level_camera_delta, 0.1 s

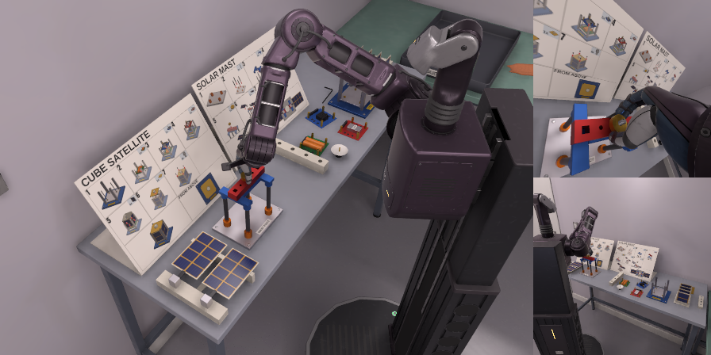R -55 913 905, 0 100 0, -27 0 96, 29, tips 11 19 104, 20 60 105, 6 60 105, -8 34 49, -18 34 45. Base. Camera 1099, 0 71 70, 100 0 0

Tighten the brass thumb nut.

R501499501500438500503t500499500i500502500m500502500r500500501l500500500 B500500500
